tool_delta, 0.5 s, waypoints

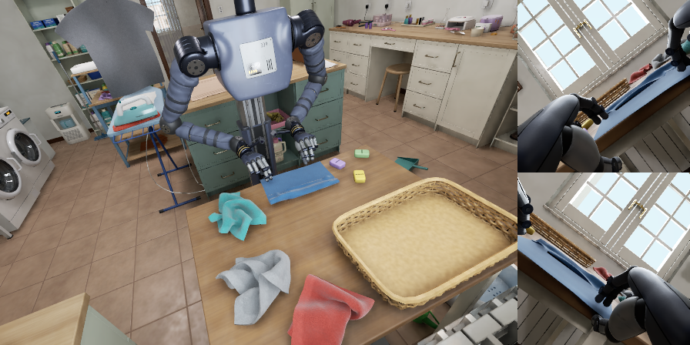R -59 579 739, 34 71 -62, 34 -71 -62, 18, tips 15 31 124, 24 63 125, 6 65 125, -10 40 66, -21 39 60. L 111 579 827, 16 71 -69, -15 71 69, 60, tips 15 -10 125, 24 -84 125, 6 -85 125, -10 -41 66, -21 -39 59. Base. Camera 584, -9 59 80, 99 15 0

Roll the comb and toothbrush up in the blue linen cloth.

R501500492500500500491t500504500i500495500m500492500r500500501l500499500 L500500500500500500501t500500500i500501500m500500500r500500500l500500500 B500500500
